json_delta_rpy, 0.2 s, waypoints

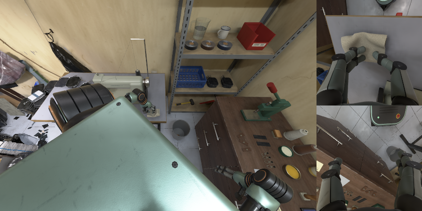R 345 -238 949, 0 0 -100, 0 100 0, 126, tips 0 -75 146, 12 74 147, -12 74 147. L 357 405 844, 20 -21 -96, -68 68 -29, 15, tips 0 16 145, 12 -16 146, -12 -16 146. Camera 100 51 1623, 37 38 -84, 72 -70 0

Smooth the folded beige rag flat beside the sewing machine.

{"right": {"position": {"x": 0.3, "y": 0.0, "z": -0.1}}, "left": {"position": {"x": 2.9, "y": -1.2, "z": -0.2}, "rotation": {"roll": 1.4, "pitch": 0.8, "yaw": 0.0}, "grip": 0.28, "thumb": {"thumb_x": 0.0, "thumb_y": 16.0, "thumb_z": 0.0}, "index": {"index_x": 0.0, "index_y": -13.0, "index_z": 0.0}, "middle": {"middle_x": 0.0, "middle_y": -13.0, "middle_z": 0.0}}}
